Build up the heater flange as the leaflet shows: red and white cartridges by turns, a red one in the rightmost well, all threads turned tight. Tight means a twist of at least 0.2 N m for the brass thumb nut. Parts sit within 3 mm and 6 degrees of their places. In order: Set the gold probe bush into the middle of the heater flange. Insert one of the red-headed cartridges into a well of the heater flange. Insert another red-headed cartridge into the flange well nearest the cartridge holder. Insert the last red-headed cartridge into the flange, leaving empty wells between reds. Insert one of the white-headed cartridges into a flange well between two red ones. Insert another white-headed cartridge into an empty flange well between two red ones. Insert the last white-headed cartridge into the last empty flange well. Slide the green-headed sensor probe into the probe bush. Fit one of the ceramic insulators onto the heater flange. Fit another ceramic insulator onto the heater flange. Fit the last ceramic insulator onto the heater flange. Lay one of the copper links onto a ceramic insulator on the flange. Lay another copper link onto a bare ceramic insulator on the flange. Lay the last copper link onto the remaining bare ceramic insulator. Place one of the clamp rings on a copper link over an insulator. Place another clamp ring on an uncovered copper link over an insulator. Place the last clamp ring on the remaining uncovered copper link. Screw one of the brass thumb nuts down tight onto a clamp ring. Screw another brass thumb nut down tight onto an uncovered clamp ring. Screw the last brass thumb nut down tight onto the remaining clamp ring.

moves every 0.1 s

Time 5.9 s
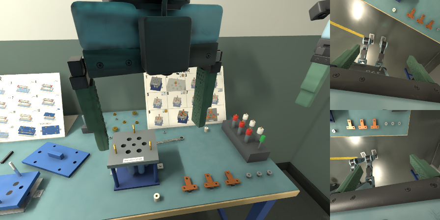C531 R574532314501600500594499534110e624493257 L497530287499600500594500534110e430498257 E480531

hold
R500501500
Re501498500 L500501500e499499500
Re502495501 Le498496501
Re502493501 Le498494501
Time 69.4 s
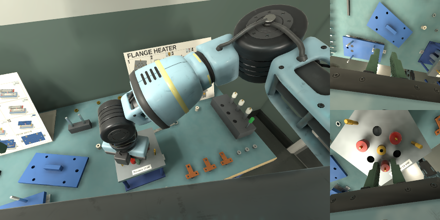C550 R475620297500600500598500482025e543533314 L392592292500600501594500534026e355538224 E493550

R501499499
hold
R500492500
R501476501e504483499
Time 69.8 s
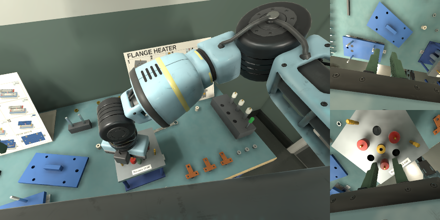C550 R475618297500600500598499482034e543532314 L392592292500600500594500534026e355538224 E493550

R509468505500499500500
R524471511500497500500
R539481519499496500500
R550493525499495499500
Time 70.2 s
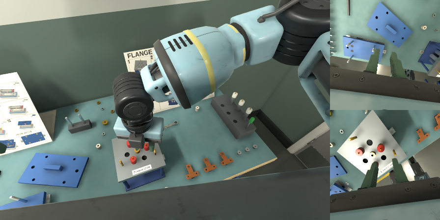C550 R488606303500600500599500487034e556524314 L392592292500600501594500534026e355538224 E493550

R554501528500494499500e554497500
R555504528500493500500e555499496
R554505527500492500500e554502492
R555506527500492499500e552504489
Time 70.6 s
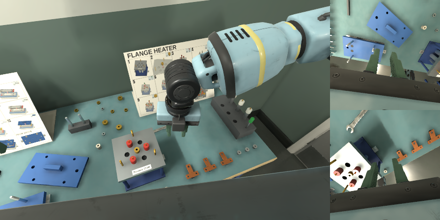C550 R512608316500600500600500498034e580524313 L392592292500600501594500534026e355539224 E493550

R555506527500492499500e550504486
R556507527499492499500
R554504528500491500500
R554505528500491500500
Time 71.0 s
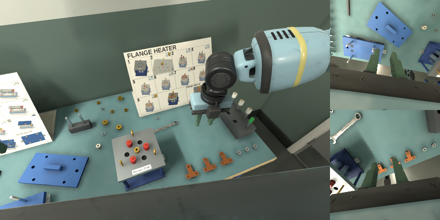C550 R536610328500600500599500511034e602527306 L392592292500600500594500534026e355538224 E493550

R555505527500491499500e535506480
R556505527500492499500e531505480
R555505528500492500500e527506481
R554505527500492500500e522507483
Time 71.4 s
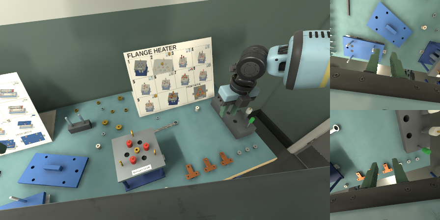C550 R560612339499600499597501523034e616530297 L392592292500600500594500534026e355538224 E493550

R555504528500493499500
R555505527500493499500
R551506525500494500500
R545504523501496500500
